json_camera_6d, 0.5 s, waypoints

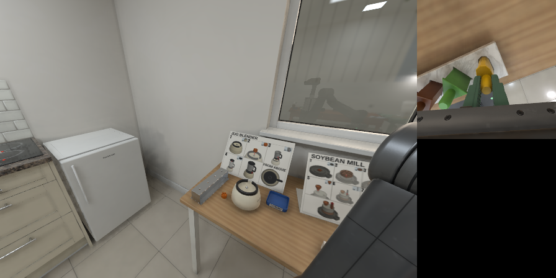R 619 380 335, 0 93 37, 60 30 -74, 17. Base. Camera 595, 0 -93 -37
{"arm": {"position": [0.619, 0.380, 0.335], "rotation": [0.802, -0.225, 0.553, 0.597, 0.299, -0.745], "gripper": 0.017}, "base": [0.000, 0.000, 0.000]}

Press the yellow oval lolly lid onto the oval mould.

{"arm": {"position": [0.619, 0.376, 0.333], "rotation": [0.803, -0.225, 0.553, 0.597, 0.299, -0.745], "gripper": 0.036}, "base": [0.000, 0.000, 0.000]}
